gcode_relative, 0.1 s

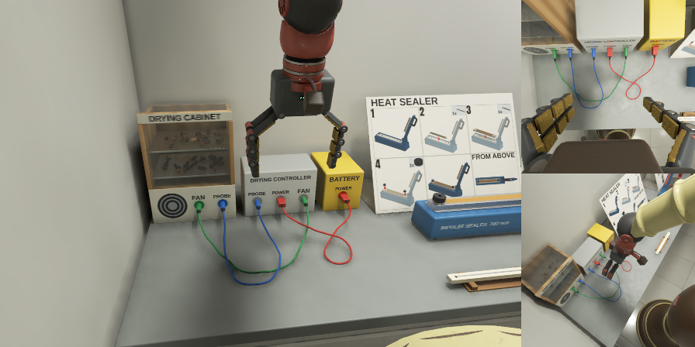R 536 63 202, 18 0 -98, 0 -100 0, 132. Base. Camera -5 203 461, 89 -13 -44, -14 -99 0

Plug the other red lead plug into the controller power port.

M2
